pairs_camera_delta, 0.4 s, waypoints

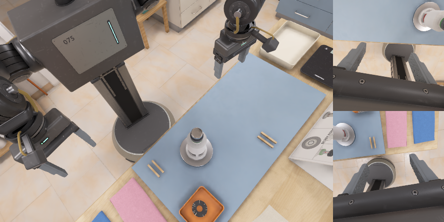R -214 108 470, 32 57 75, -64 72 -28, 80. L 192 -137 599, 12 46 88, -81 55 -17, 85. Base. Camera 840, -12 -45 -88

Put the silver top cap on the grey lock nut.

R: position x=-1 y=+1 z=+0 rotation rx=+0.1 ry=+0.0 rz=+0.0 | L: position x=+3 y=-6 z=-1 rotation rx=+0.3 ry=+0.1 rz=+0.0 | base forward=+0 left=+0 turn_left=+0.0
